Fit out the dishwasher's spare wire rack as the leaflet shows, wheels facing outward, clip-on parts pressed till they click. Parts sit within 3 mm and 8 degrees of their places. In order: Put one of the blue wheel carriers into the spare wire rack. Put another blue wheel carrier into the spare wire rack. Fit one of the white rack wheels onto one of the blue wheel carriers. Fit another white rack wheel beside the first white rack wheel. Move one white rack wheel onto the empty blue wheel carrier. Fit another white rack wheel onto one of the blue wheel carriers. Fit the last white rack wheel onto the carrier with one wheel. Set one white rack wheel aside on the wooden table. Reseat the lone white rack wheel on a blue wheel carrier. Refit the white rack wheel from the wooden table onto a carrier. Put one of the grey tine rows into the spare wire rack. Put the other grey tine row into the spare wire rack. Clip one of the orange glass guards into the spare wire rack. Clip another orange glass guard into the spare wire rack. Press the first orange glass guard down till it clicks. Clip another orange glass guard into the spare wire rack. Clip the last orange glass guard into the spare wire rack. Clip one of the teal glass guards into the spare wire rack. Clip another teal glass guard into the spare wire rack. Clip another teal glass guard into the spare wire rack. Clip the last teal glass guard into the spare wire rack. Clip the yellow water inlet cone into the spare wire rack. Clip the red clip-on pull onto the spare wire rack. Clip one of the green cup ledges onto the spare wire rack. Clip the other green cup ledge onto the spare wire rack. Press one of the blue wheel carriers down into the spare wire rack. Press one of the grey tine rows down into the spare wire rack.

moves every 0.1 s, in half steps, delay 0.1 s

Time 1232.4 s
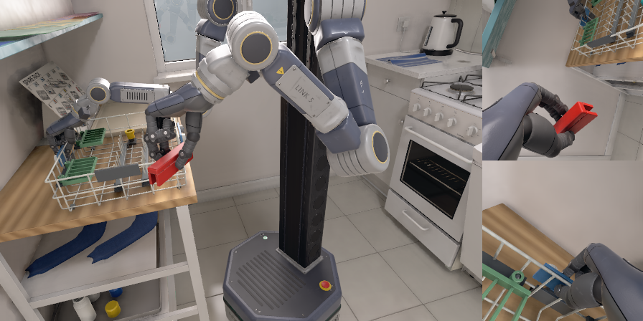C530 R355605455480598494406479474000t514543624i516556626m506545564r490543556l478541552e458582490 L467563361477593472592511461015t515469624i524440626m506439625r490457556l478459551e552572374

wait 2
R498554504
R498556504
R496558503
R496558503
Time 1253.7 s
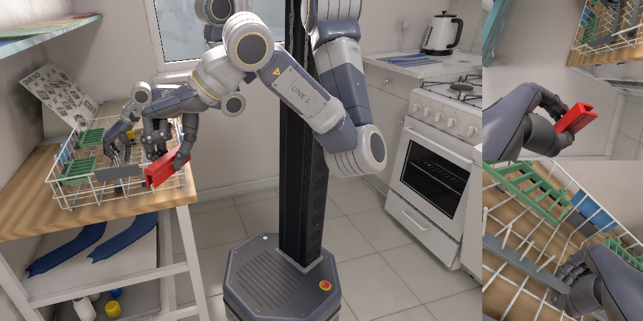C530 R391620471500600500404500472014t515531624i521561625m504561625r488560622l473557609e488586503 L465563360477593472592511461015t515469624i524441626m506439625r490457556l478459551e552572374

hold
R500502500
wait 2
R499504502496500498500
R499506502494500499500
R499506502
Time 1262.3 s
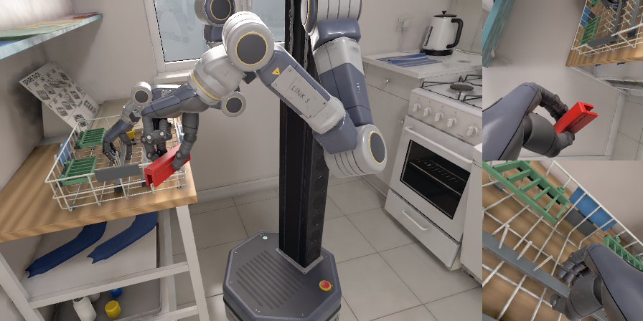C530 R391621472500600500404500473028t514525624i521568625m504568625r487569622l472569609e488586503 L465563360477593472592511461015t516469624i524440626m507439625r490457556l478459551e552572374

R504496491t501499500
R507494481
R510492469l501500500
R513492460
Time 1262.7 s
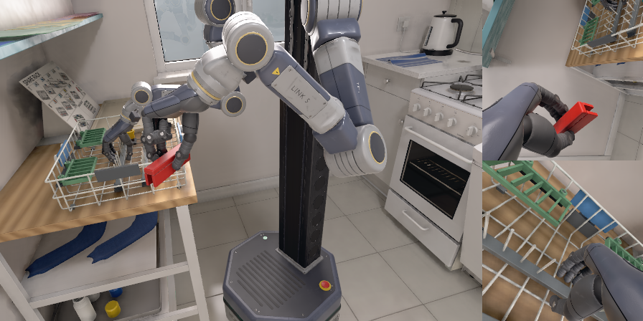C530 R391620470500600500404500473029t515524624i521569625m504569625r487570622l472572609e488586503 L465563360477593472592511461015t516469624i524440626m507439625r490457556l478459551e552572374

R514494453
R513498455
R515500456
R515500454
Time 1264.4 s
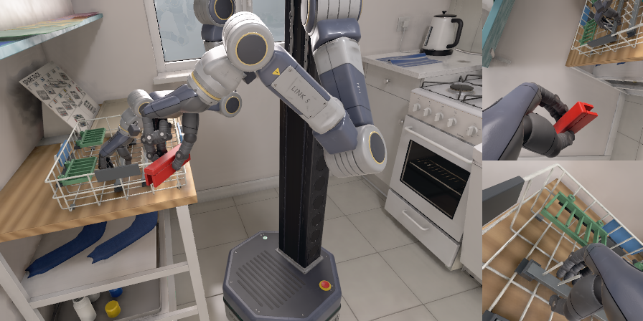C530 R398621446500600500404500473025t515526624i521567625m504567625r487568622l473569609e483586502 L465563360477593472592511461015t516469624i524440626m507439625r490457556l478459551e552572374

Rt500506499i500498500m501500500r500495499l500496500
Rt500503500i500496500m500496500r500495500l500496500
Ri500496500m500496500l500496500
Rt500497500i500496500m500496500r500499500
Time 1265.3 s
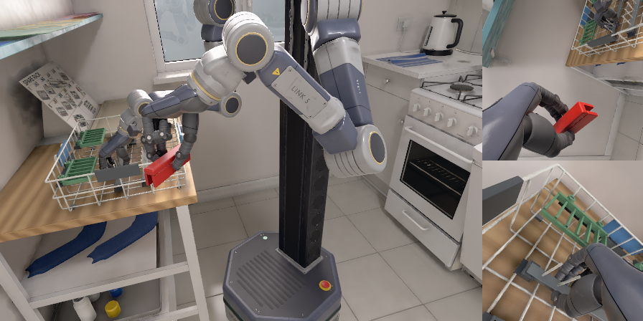C530 R397621446500600500404500473014t515532624i521561625m504562625r487561622l472560609e483586502 L465563360477593472592511461015t516469624i524440626m507439625r490457556l478459551e552572374

Ri499494499r501497499
hold
Rt501513496i499492498m500497499
R501500503t503526490i499486495m500493498r500496499
R501502503t505538481i499479491m500490496r500494498
R501506503t505538480i499479490
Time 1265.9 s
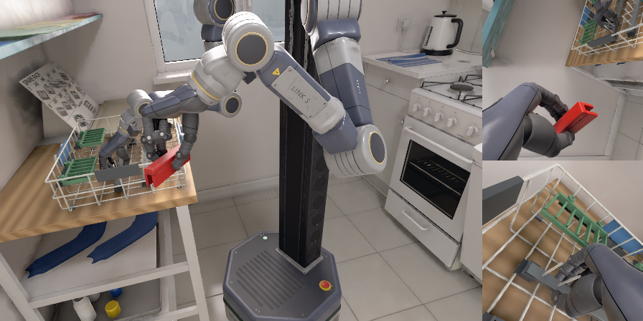C530 R397621446500600500404500473012t515533624i520560625m504561625r487561622l472559609e483586502 L465563360477593472592511461015t516469624i524440626m507439625r490457556l478459551e552572374

R502508501t505539480i500478490m501489495r501493498l500499500
R501514503
R500518504
R500522504
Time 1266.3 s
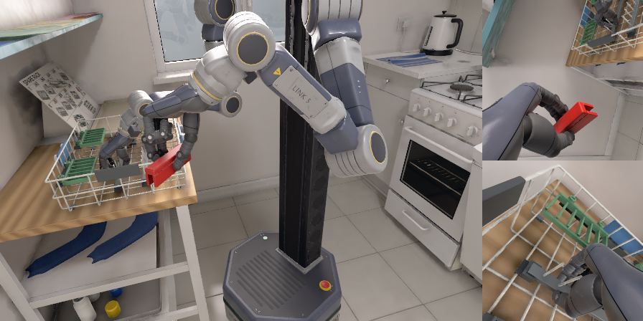C530 R397621446499600499404499473011t514533624i517560624m504560624r487560622l472558609e483586502 L466563360477593472592511461015t516469624i524440626m507439625r490457556l478459551e552572374

R500526504
R500526504
R500526504
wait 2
R500528504
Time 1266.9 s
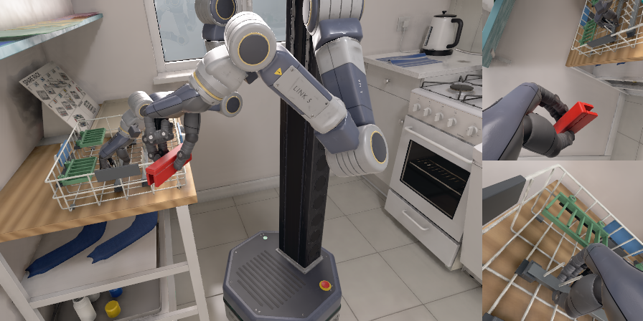C530 R397622446499600499404498473011t514533624i517559624m504560624r488559621l472558609e483586502 L466563360477593472592511461015t516469624i524440626m507439625r490457556l478459551e552572374

R499530506
R499532506t507540479r500495498
R499534506
hold
hold
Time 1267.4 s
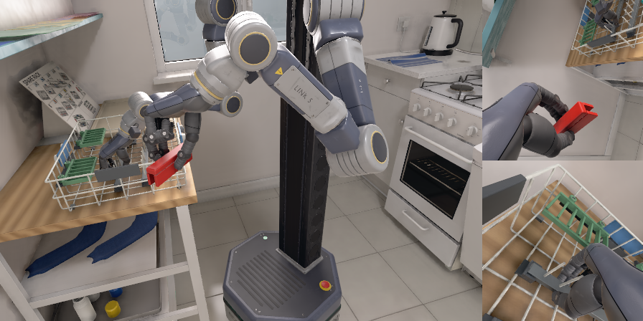C530 R397622446498600499404498473011t514532624i517558624m504559623r487559621l472558609e483586502 L466563360477593472592511461015t516469624i524440626m507439625r490457556l478459551e552572374

R501534507
R501536507
R502538505
R502540505 Lt504477492m499507498
hold
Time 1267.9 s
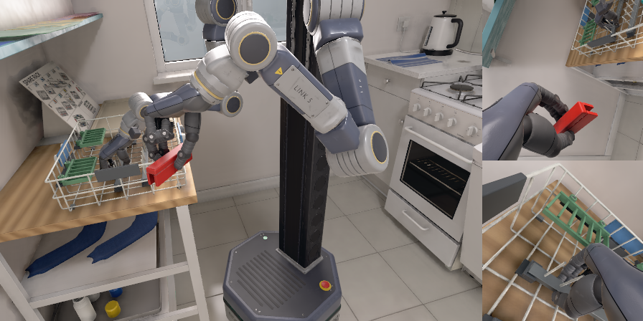C530 R397622446498600499404498473011t514532624i517558623m504558623r487558621l472558609e483586502 L466563360477593472592511461015t516469624i524440626m507439625r490457556l478459551e552572374

hold
R502530505
R502524505
R504518506
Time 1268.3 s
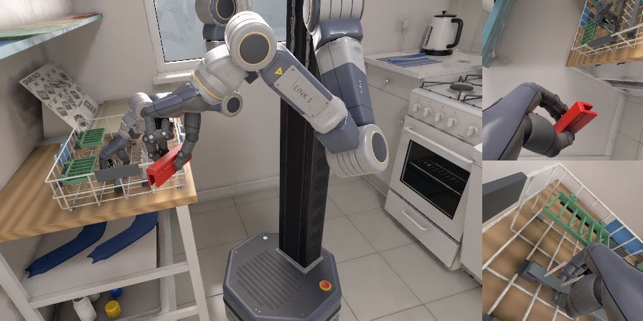C530 R397622446498600499404498473011t514532624i517558623m504558623r487558621l472558609e483586502 L466563360477593472592511461015t516469624i524440626m507438625r490457556l478459551e552572374

R504514506
R505510504
R506508505
R506506505
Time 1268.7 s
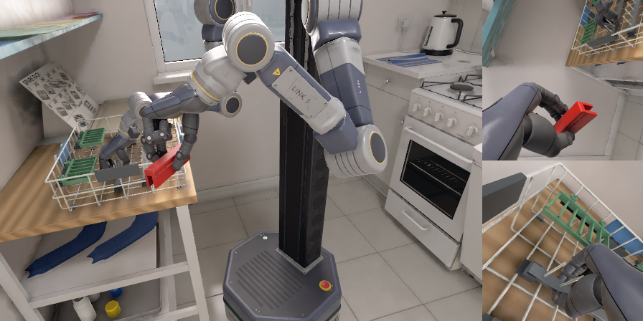C530 R397622446499600500404499473011t514532624i517558624m504559624r487559621l472558609e483586502 L465563360477593472592511461015t516469624i524440626m507438625r490457556l478459551e552572374

hold
R505508504
hold
Rt505538481i503482493m500491497
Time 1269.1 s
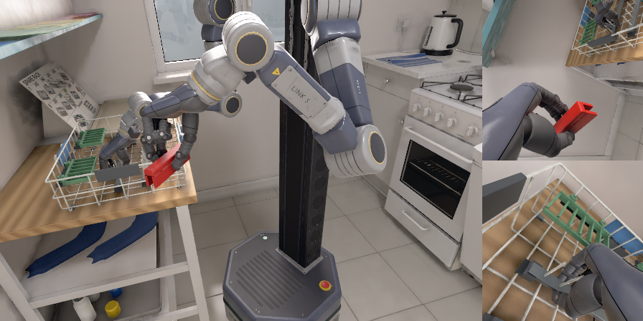C530 R397622446499600500404499473011t514532624i517559624m504559624r487559621l472558609e483586502 L465563360477593472592511461015t516469624i524440626m507438625r490457556l478459551e552572374

R505506504t504531487i503486495m500494498r501497499
Rt503523492i502490497m500496499
Rt502517495i500492498m500497499r501498499
Rt501514496i500493498m500497499
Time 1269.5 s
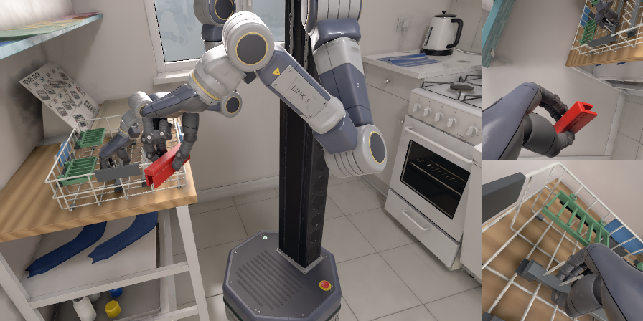C530 R397622446499600500404499473012t515532624i520559625m504560624r488560621l472558609e483586502 L465563360477593472592511461015t516469624i524440626m507438625r490457556l478459551e552572374

Rt501512497i500494499m500498500r500498499
Rt501510497i500495499r500499500
Rt501509498i500496499
Rm500499500
Rt501508498
R504502502t501507498
R504500502i500497499
hold
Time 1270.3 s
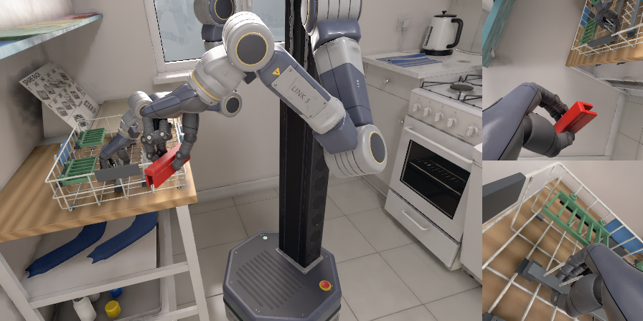C530 R398622446500600500404500473014t515531625i520560625m504560625r488560622l472558609e483586502 L465563360477593472592511461015t516469624i524440626m507438625r490457556l478459551e552572374

hold
hold
R503498504t501506499
R501496503
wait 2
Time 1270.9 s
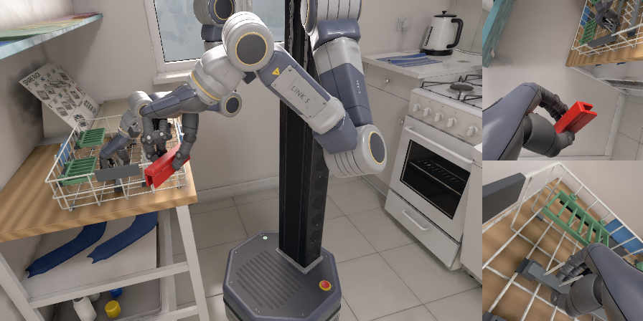C530 R398622446500600500404500473014t515531625i521560625m504561625r488561622l472558609e483586502 L465563360477593472592511461015t516469624i524440626m507438625r490457556l478459551e552572374

hold
R502498501
R502496501
R502494501
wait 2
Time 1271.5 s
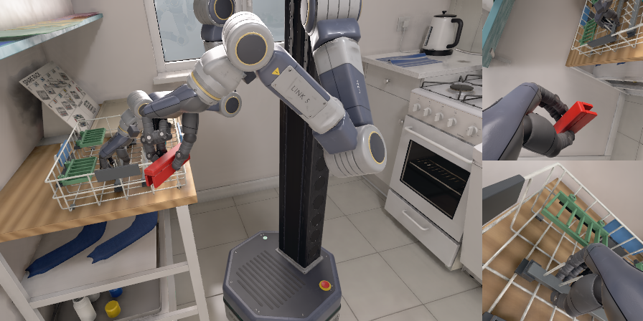C530 R398621446500600500404500473014t515531625i521560625m504561625r488561622l472558609e483586502 L465563360477593472592511461015t516469624i524440626m507438625r490457556l478459551e552572374

hold
R501496503
R501494503
Lt503478492i498513496m499508497
hold
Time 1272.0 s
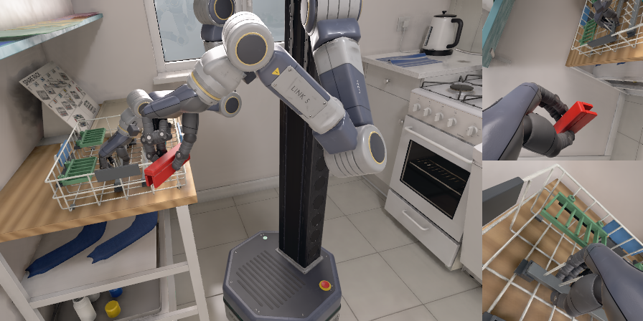C530 R398621446500600500404500473014t515531625i521560625m504561625r488561622l472558609e483586502 L465563360477593472592511461015t516469624i524440626m506439625r490457556l478459551e552572374

R502498501
hold
hold
R502502501
R501508503
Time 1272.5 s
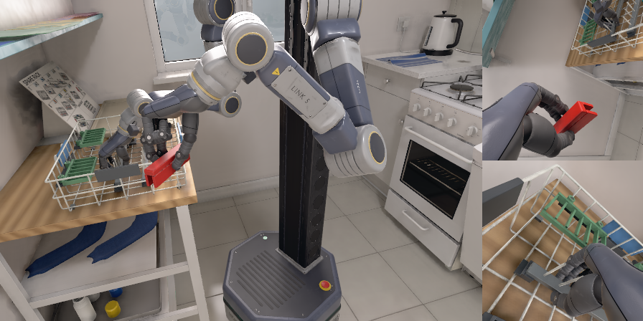C530 R398621446500600500404500473014t515531625i521560625m504561625r488561622l472558609e483586502 L465563360477593472592511461015t516469624i524440626m506438625r490457556l478459551e552572374

R501510503
R501508503
R501508503
R503510504
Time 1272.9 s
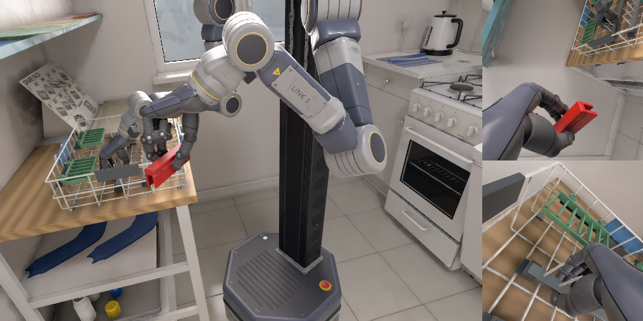C530 R397622446500600500404500473014t515531625i521560625m504560625r488560622l472558609e483586502 L465563360477593472592511461015t516469624i524440626m506438625r490457556l478459551e552572374

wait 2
R504508502t501503499i500498500m500499500r500499500
R505504503t500501500i500501500m500500501r500500501
R505502503t500499500i500502500m500502500r500502500l500502500
R505500504t500497500i500503500m500503500r500503500l500503500
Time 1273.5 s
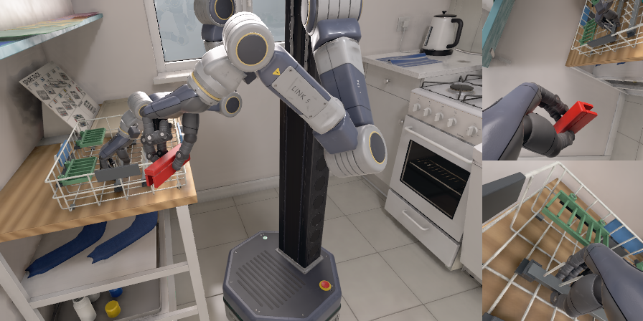C530 R397622446499600500404499473015t515530625i521560626m504560625r488560622l472558609e483586502 L465563360477593472592511461015t516469624i524440626m506438625r490457556l478459551e552572374

R505498504t500496500i500504500m500504500r500504499l500505500
Rt500492500i500508500m500509501r500509500l501509500
R502498501t500493500i500509500m500511501r500510500l500512500
Rm500507500l501510500
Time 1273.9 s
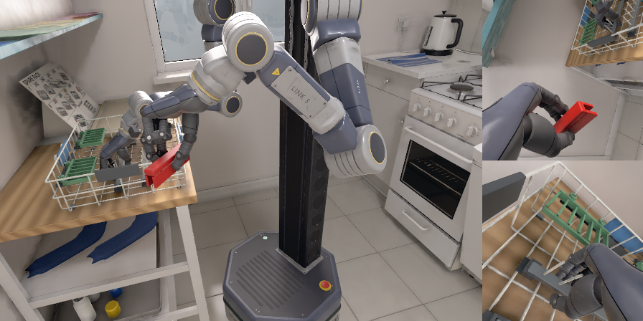C530 R398622447500600500404500473025t515526625i521566625m504566625r488566622l472564610e483586502 L465563360477593472592511461015t516469624i524440626m506438625r490457556l478459551e552572374

Rm500504500l500507500
hold
R501496503m500500501
R501486503
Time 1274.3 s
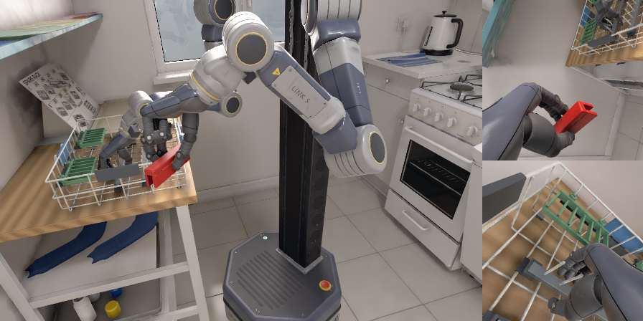C530 R398622446500600500404500473036t515521625i521572625m504573625r488573622l473575610e483586502 L465563360477593472592511461015t516469624i524440626m506438625r490457556l478459551e552572374

R500472504t500500499m500499500
R500456504
R500446504
R497442510
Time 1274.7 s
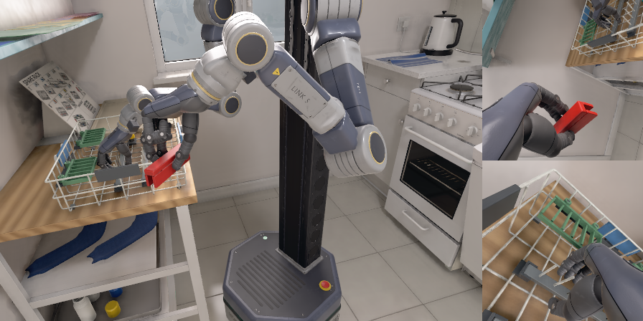C530 R398616447500600500404500473036t515521624i521572625m504572625r488573622l473575610e482586501 L465563360477593472592511461015t516469624i524440626m506438625r490457556l478459551e552572374

R498444519
R497448525499500502500
R496452531498500504500
R497464543498500508500 Lt502478492i497514495m500509496
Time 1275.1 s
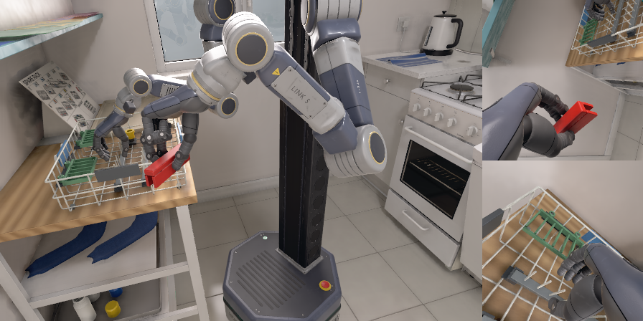C530 R397604450499600500404499473036t515521624i521572625m504572625r488573622l473575610e480586500 L465563360477593472592511461015t516469624i524440626m506438625r490457556l478459551e552572374

R497474552496500513500
R497480556495500515500
R498482555497500516500
R498484546498500514500
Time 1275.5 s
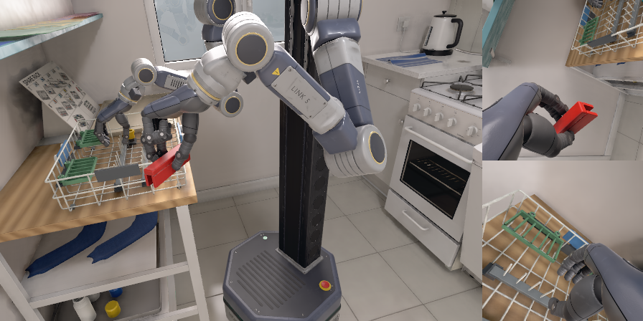C530 R396598460491600497404490473036t515521624i521572625m504572625r488573622l473575610e486586503 L465563360477593472592511461015t515469624i524440626m507439625r490457556l478459551e552572374

R500488533497500510500
R500494518
R499498506
hold
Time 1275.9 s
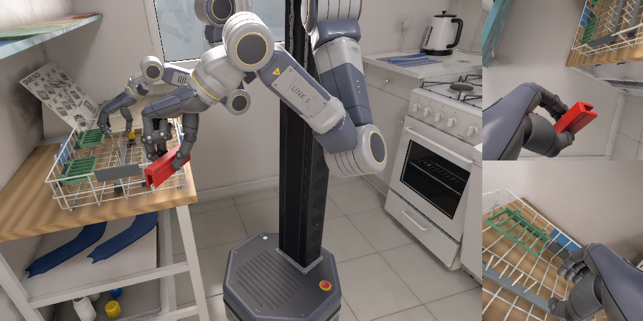C530 R395595467483598495405483474036t515521624i521572625m504572625r488573622l473575610e492586505 L465563360477593472592511461015t515469624i524440626m507439625r490457556l478459551e552572374

hold
L491502514500506500500
L478506527500512500500
L462512542498516499500
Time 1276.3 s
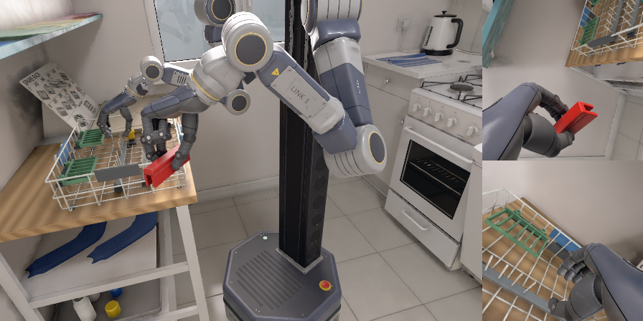C530 R395595467483598495405483474036t515521624i521572625m504572625r488573622l473575610e491586505 L464564361477593473591511460015t515469624i524440626m507439625r490457556l478459551e551572374

L452516550498522499500
L449518555499524497500
L451516556499524497500
L451516556500524500500
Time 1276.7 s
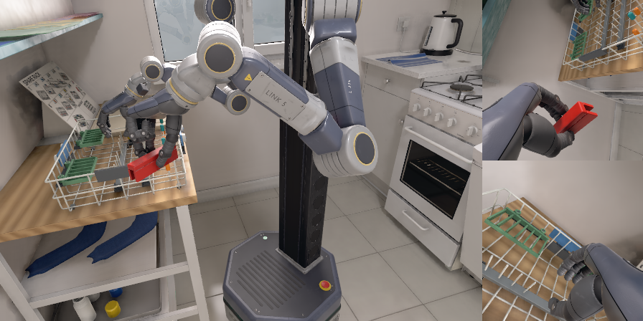C530 R395595467483599495405483474036t515521624i521572625m504572625r488573622l473575610e491586505 L454567371474594476584509447015t515469624i524440626m507439625r490457556l478459551e545571372

L450516554500526500500
L448518553498526499500
L447518554498524499500
L446516556500524500500e454480489
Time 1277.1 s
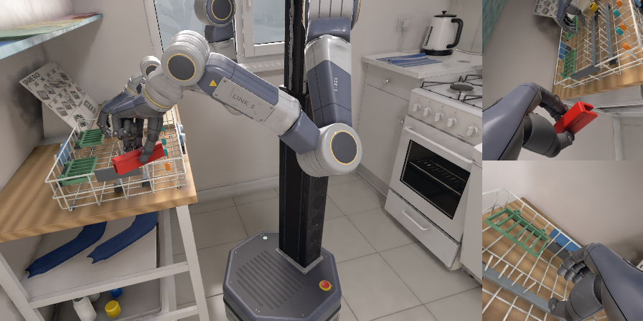C530 R395595467483598495405483474036t515521624i521572625m504572625r488573622l473575610e491586505 L443571383471594480572508432015t515469624i524440626m507439625r490457556l478459551e537568370

L449516555500524500500
L451516552500524500500
L451516552500524500500
L452518553498524499500
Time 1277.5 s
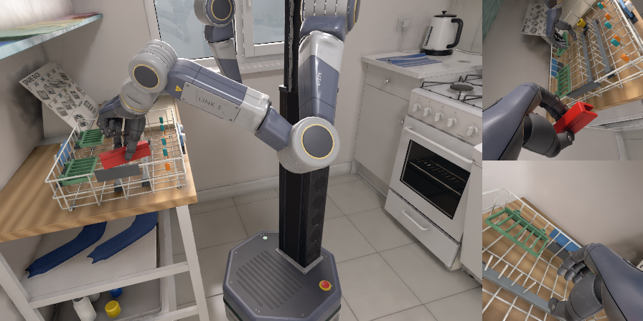C530 R395595467483599495405483474036t515521624i521572625m504572625r488573622l473575610e491586505 L431575395469594485559507419015t515469624i524440626m507439625r490457556l478459551e526564369

L455520556498526499500
L456524559501526498500
L456524559501524498500
L459524558500524500500
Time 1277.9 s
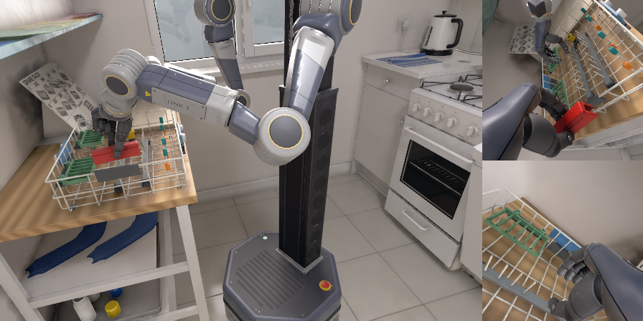C530 R395595467483599495405483474036t515521624i521572625m504572625r488573622l473575610e491586505 L420580407469595491542505410015t515469624i524440626m507439625r490457556l478459551e514560371

L464524556500524500500
L477526538500516500500
L491526518500508500500
L500516504
